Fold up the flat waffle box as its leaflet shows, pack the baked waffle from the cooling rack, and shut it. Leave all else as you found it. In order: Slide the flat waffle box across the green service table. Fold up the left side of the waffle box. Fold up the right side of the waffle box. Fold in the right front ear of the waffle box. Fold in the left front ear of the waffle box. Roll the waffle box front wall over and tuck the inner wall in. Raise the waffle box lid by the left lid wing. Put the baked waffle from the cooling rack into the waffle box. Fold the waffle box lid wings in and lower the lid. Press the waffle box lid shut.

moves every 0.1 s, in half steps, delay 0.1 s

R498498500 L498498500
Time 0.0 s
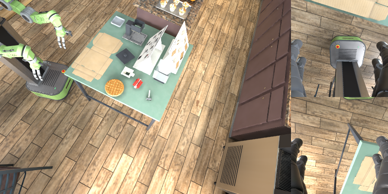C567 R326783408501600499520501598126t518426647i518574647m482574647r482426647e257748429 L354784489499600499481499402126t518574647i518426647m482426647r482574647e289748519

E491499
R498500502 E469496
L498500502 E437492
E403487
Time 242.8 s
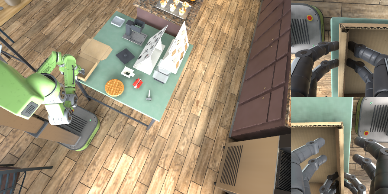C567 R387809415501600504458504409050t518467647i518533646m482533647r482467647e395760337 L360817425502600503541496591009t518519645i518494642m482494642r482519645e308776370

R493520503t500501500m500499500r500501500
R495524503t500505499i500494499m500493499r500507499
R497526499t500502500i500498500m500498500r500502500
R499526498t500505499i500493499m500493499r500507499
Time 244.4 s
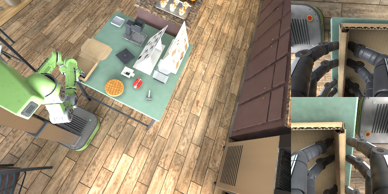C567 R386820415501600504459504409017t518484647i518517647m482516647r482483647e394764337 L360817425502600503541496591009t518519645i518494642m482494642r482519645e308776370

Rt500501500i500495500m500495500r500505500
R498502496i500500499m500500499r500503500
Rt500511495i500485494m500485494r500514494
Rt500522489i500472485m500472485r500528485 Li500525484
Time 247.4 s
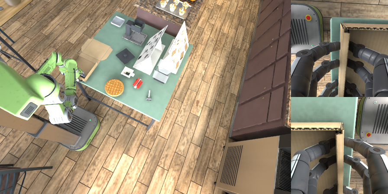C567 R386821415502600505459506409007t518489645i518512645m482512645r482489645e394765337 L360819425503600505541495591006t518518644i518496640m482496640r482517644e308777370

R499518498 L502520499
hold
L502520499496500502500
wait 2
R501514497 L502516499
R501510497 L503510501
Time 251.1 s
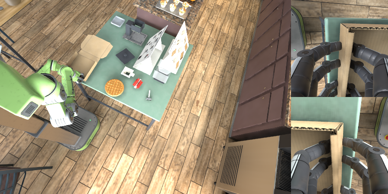C567 R386821415512595529461532413006t519489645i518511644m482509644r482488646e396768323 L360819425513595528539469586005t518518645i518498640m482497640r482518644e296778359

Rm500472484r500536476
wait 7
Li500518490
hold
Rt500525485i500471484r500536475
hold
hold
hold
hold
hold
hold
Lm499519490
hold
L500502500501500502500
hold
hold
hold
hold
hold
Ri500471485m500473485r500537474
hold
hold
hold
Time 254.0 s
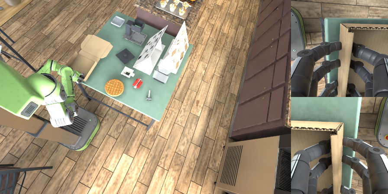C567 R386821415512595529461532413006t519489645i518511644m482509644r482488646e396768323 L360819425513595528540469586005t518518645i518498640m482497640r482518644e296778359

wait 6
Lm499519490r499472484
Lm499519490r499472484
Li499518490m499519490r499472484
hold
Li499518491m499519491r499472485
hold
hold
hold
Rt500526485i500472486m500473486r500537473
hold
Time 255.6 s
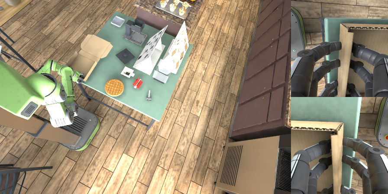C567 R386821415512595529461532413006t519489645i518511644m482510644r482488646e396768323 L360819425513595528540469586005t518518644i518497641m482497641r482517644e296778359

Lt501480490i499518490m499519490r499472485
hold
R499498498498500501500 L500502500498500501500
R499498498493500503500 L500502500493500503500
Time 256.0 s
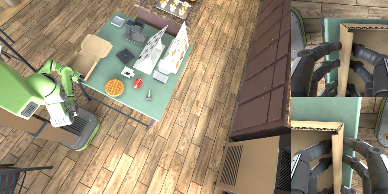C567 R386821415512595529461531413005t519490645i518511645m482510645r482488645e396768323 L360819425513595528540469586005t519518644i518497641m482497640r482517644e296778359

R500498500489500505500 L501500502487498506500
R500500500487498506500 L501500502486498507500
R501500502487498506500 L501500502487500506500
R500500500487500506500 L500500500487500506500
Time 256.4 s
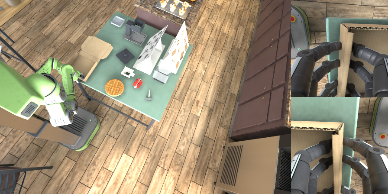C567 R386821415509597522460524411005t519490645i518511645m482510645r482489645e396767327 L360819425510597522541476588005t519518644i518498641m482497641r482517644e300778362

R500500500487500506500 L500502500487498506500
R500500500487500506500 L500502500486498507500
R500500500489500505500 L500500500489500505500t500483491i499514493m499516492r499475487
R500500500492500506500 L501502502495500503500t500484493i499512495m499513494r499478489
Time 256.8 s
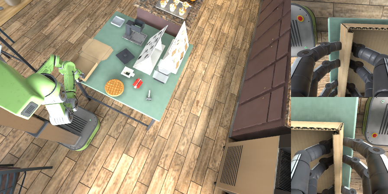C567 R386821415504599511459512409005t519490645i518511645m482510645r482489645e395766333 L360819425506599511541487590004t519518644i518497641m482497641r482517644e305778367

R500500500494500505500i500470485m500472485 Lt500492496i500506497m500507497r500488495
R500502500493500503500 L501502502t500500501i500501500m500501500r500500501
R499502498493498503500 L503494501t500501500i500500499m500499500r500501500
R499502498i501469483m501471484 L504482500498498501500t500502500i500499500r500502500
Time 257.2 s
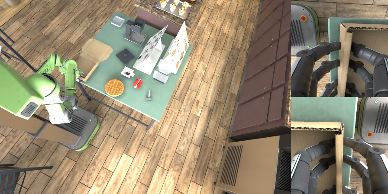C567 R386821415502600506459506409006t519490645i518512645m482511645r482489645e394765336 L360819426505599510541489590006t519519644i518496641m482496641r482518644e306778367

L506472499t500500499i500500499r500500499
L506468499498498501500t500501500r500501500
L504468500t500502500i500499500m500499499r500502500
L504468503496500502500t500501500r500501500
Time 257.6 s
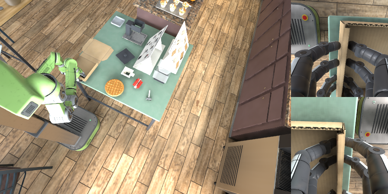C567 R386821415501600504459504409006t519491645i518512646m482511645r482489645e394765337 L361813426504600509540490591010t519520644i518494641m482493642r482519644e308776369

L504470503t500499502i500490505m500491504r500499502
L503478501t500500502m500491505r500499502
L502486499499500503500t500499502
L501488497t500496501i500496502m500496502r500496501
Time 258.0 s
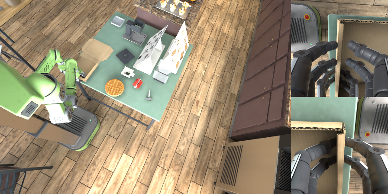C567 R386821415501600504459504409006t519491645i518512646m482511645r482489645e394765337 L362809426504600507540492591017t519521646i518487645m482486645r482520646e309774371

L501490497498500501500r500496500
Lt500494500m500499500r500495500
L500498500t500494500r500495500
Lt500494500r500495500
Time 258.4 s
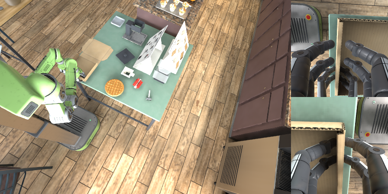C567 R386821415501600504460504409006t519491645i518512646m482511645r482489645e394765337 L362807426503600506541493591016t519515647i518484647m482483647r482515647e310772372

Lt500494500r500495500
Lt500494500r500495500
Rt499524485i501468482m501470483r501535475 Lt500494500r500495500
Lt500495500r500495500
